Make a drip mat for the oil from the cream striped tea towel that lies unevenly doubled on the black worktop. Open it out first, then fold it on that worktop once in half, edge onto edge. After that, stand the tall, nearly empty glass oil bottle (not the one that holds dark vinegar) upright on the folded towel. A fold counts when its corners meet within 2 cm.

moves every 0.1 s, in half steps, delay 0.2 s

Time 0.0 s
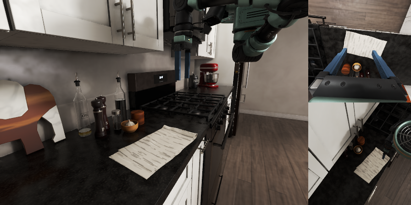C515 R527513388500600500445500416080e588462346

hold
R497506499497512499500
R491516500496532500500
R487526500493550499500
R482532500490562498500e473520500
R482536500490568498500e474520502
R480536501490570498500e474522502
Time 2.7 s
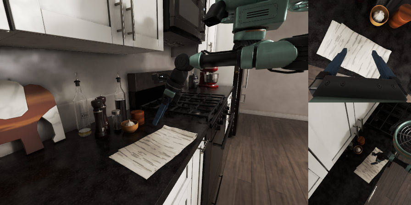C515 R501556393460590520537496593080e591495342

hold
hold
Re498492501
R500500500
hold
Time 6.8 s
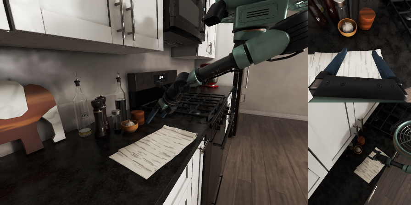C515 R499564408461577551576496564080e584485343

R503528452486488489500e500504500
R499518458487490493500e500500500
R500514469488490495500e500502500
R500508478
R500504487496496497500
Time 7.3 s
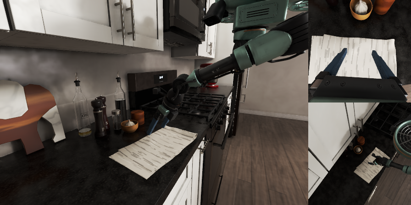C515 R499570396463585537569499572080e585485343

hold
hold
hold
R498522501
R498544501
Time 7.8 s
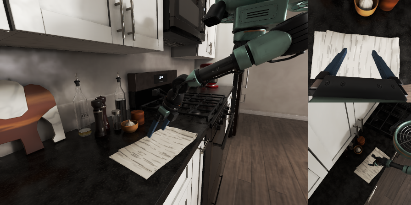C515 R499571394463587534567500574080e584485343

R498548501501500502500
R498540501
R500524500
hold
R500500500
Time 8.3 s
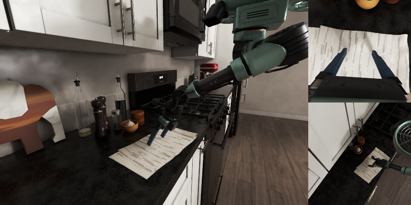C515 R499582394463586534567500574080e582491343

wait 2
R500504500
R500508500
R500508500
R500508500
R500512500
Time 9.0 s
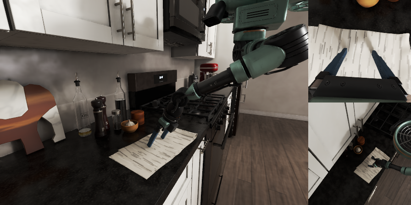C515 R499582394462586534567500574080e582492343

R500500500
hold
hold
hold
hold
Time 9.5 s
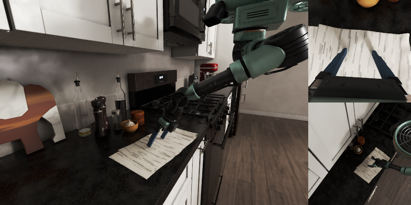C515 R499582394463586534567500574080e582492343

hold
R500502500498498501500
R498502496
R484504481499494498500
R470504466499490498500
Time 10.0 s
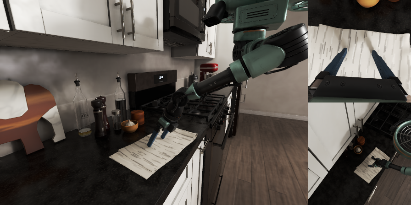C515 R499582394462586533566501575080e582491343

R463502456500488500500
R460502451498488501500
R460504451498488501500
R460504451500488500500
R460504451500488500500
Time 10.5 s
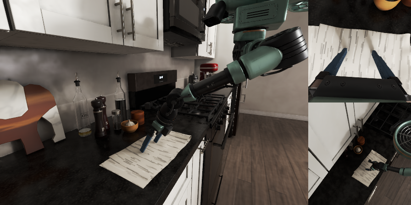C515 R490582384460587529559500580080e580493344

R458504452498488501500
R463504456497488499500
R468504462497490499500
R481504476498494501500
hold
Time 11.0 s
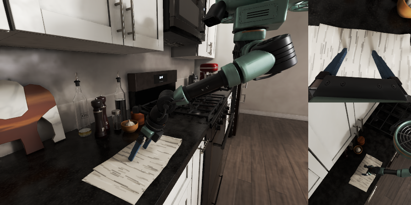C515 R480582372457587525551500586080e576496346

hold
hold
R492484484500500500497
R482466464500500500490
R472472440498502501488
R466490423498506501482
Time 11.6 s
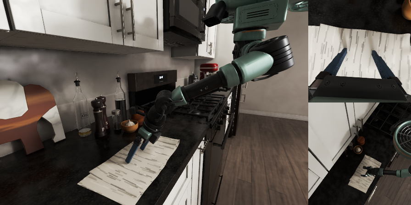C515 R478581369456587525549500587077e575497346

R464500415501506502500
R465502417501506502493
R472502431500506500500
R481502449500504500500
R490502471
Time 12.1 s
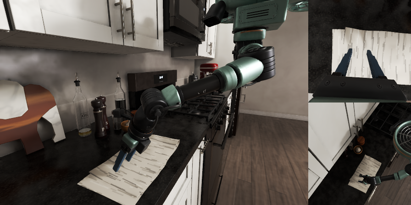C515 R469577349457586527553500585045e567502351

hold
hold
hold
hold
R496510504500496500500
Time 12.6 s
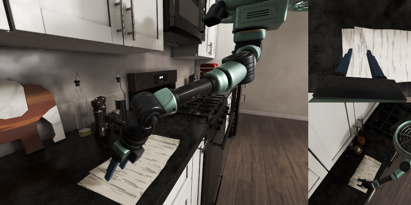C515 R467578342457586528555500584045e560504356

R494522510500492500500
R496524509500492500500
R499522503
hold
R503506501
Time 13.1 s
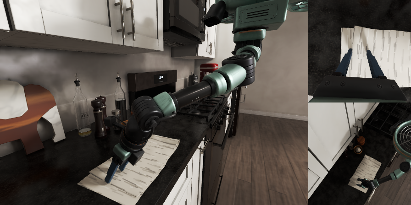C515 R466581343456586526551500586045e560506356

hold
R502506499500502500490
R503506501500502500490
R503506501499500498490
R500506500499500498490
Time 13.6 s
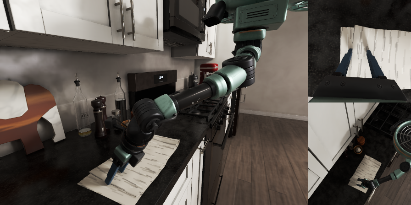C515 R466582343455585526551501586045e560507356

R500506500499500498490
R501506502499500498490
R501506502500500500490
R500506500500500500491
R500506500499500498491
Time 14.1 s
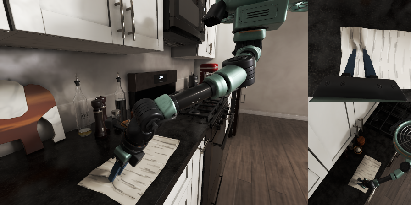C515 R466582344455586526551501586018e560506356

R500506500499500498494
R500506500500502500494
R502506499500502500494
R501506502499500498494
R501506502499500498495
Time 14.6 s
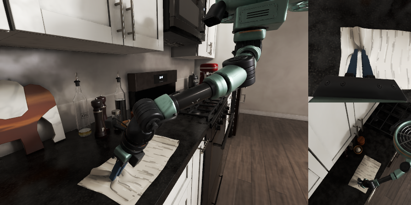C515 R466582343455585526551501586011e560507356

hold
hold
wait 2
R504492507
R509480513
R509472513
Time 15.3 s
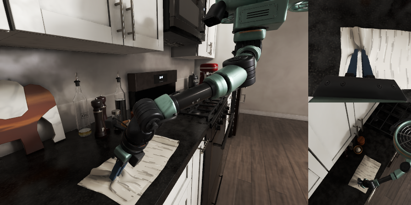C515 R466582344455586526551501586011e561506356

R508474512
R505484506
hold
hold
hold
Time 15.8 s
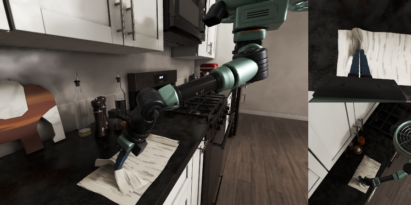C515 R468576347456586526551501586003e566502352

hold
hold
hold
hold
R510500520
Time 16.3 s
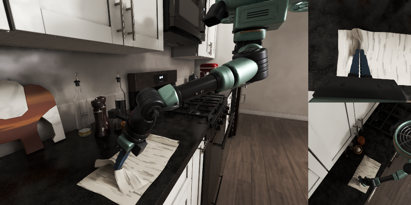C515 R468576347456586526551501586003e565502352

R522500540500498500500
R530500556
R537502566
R539502570500498500500
R538504568
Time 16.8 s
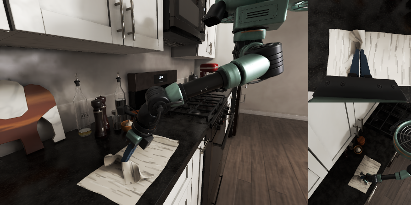C515 R473577356455586525550501586003e572500348

R535512561503498501500
R528522547
R516526528
R507524514
R502516508
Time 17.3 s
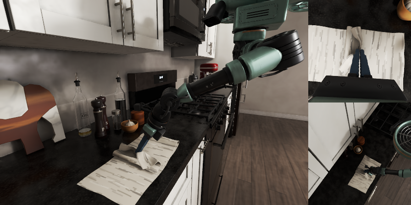C515 R482580372454586524549501587003e578494345

R500508500
R488508477
R475508454
R471508445
R473508451
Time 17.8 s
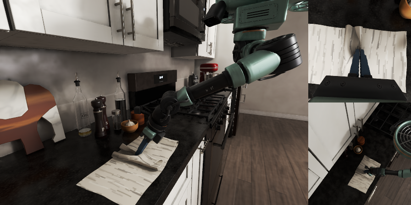C515 R480582370454585525549501587003e578496345

R485508470
R496506488
R506488508
R514470524
R526462543498500496500
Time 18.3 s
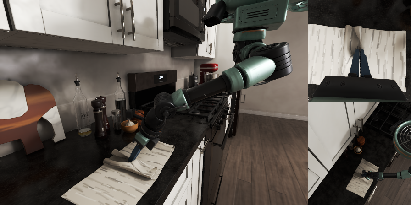C515 R476582362454585525549501587003e575500347

R537464562
R547466582497500495500
R555466593497500495500
R558466599497502495500e500438504
R559464600499500494500
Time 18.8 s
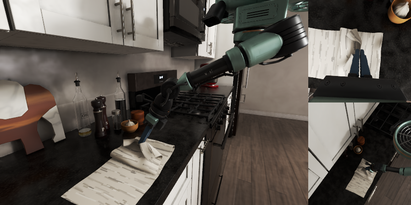C515 R486572378457587523549501587003e579486344

R559464600499500494500
R558468599498500492500
R559476600498500492500
R560486602497500495500
R560502602497500495500
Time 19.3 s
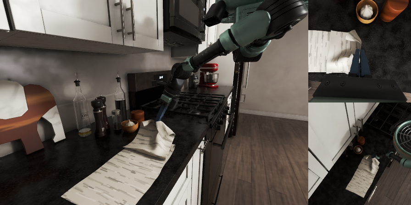C515 R502563406462590521549501587003e577471347

R559516600498500492500
R555528598498500492500
R553536594496500493500
R549538585497500495500
R543536573497500495500e433550558
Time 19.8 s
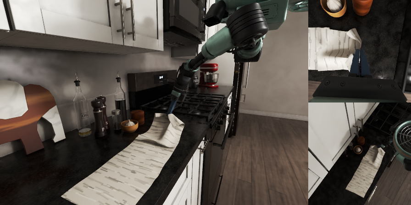C515 R518566433467593518549501587003e561477354

R535532561e444540554
R529530550
R527528545
R526528543
R523528542
